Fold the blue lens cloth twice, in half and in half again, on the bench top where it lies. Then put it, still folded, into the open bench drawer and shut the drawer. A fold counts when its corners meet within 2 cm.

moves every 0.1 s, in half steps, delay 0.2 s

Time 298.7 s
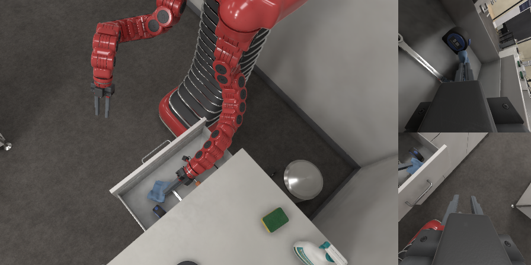C569 R425787368487583445403500524029e434755448 L491841299431548447437423512003e563804379

hold
L506506501499500496500
L514516499499500492500
L518524499498500488500
L518524497497498486500
L516524497497498486500
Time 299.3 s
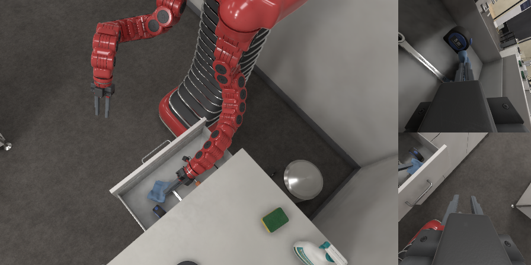C569 R425787368487583445403500524029e434755448 L492842299432549446436424513003e563804379

L514522497497498486500
L510516498
hold
L502500502500500498500
hold
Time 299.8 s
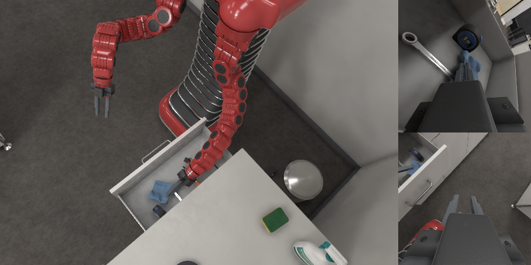C569 R425787368487583445403500524029e434755448 L495848298437555445429431513003e563804378

hold
L498496502500500500519
L496494503
L496492503
L496492503
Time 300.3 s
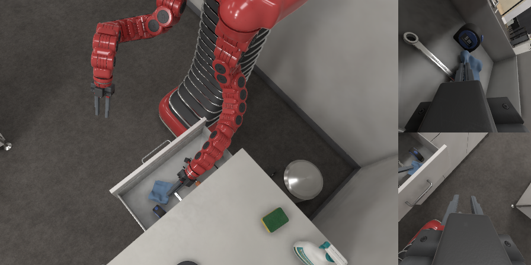C569 R425787368487583445403500524029e434755448 L495848298437555445428432513005e563804378

L498492502
L499490504
L503486507
L506482511
L511476514
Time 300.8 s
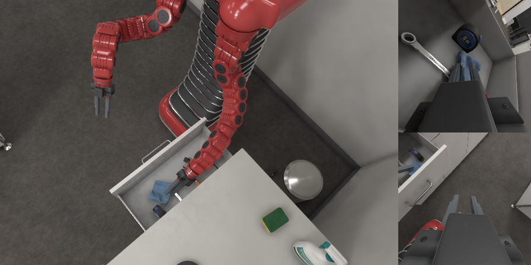C569 R425787368487583445403500524029e434755448 L494847298437555445428432513022e563803378

L514472518
L514464518499502496500
L508458521496506491500
L498450521494512481500
L490448522493518473500e508446476
